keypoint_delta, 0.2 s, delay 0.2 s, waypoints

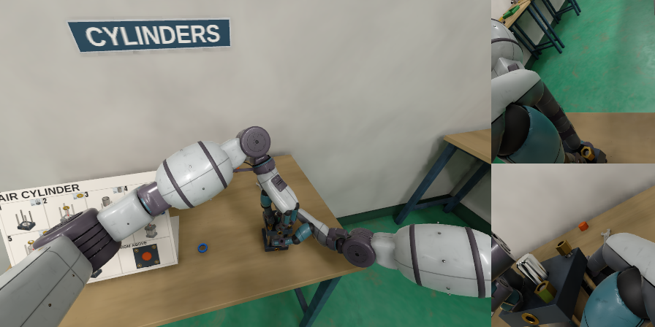R 99 610 414, -90 42 -8, -9 -1 100, 49, tips 24 20 153, 30 88 154, 7 90 153. L 90 521 383, 0 100 0, -76 0 65, 1, tips 21 -41 154, 24 -71 155, 8 -54 93. Base. Camera 1507, 0 61 79, 100 0 0

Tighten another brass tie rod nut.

R499507501500501513503503484t499528495i500486497m499493499 L502501501503500498496500504t501496499i500500500m500500500 B499499500
